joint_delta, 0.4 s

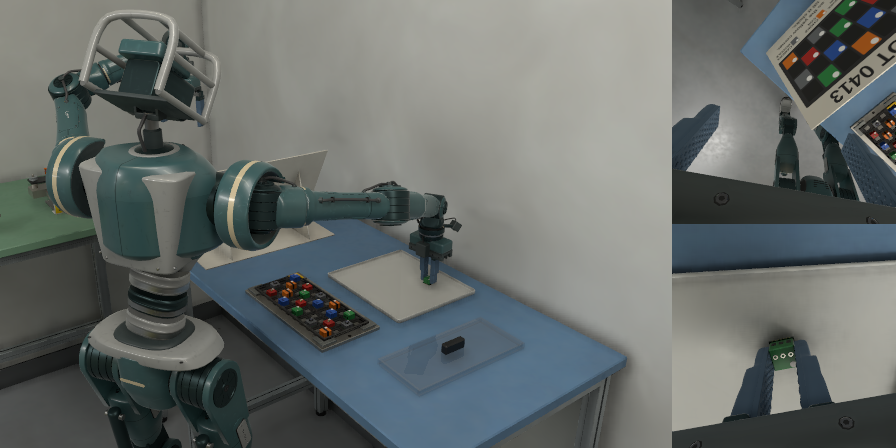R joints 79 43 -103 43 -80 70 21, 568 -449 24, 0 0 -100, -36 -93 0, 20. L joints 121 42 -94 82 -69 110 -138, 479 250 408, 0 0 -100, 0 -100 0, 110. Torso joints 489. Base. Camera -1090 -883 910, 84 36 -40, 39 -92 0

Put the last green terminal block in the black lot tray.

R552560485630478523436496 B500500500
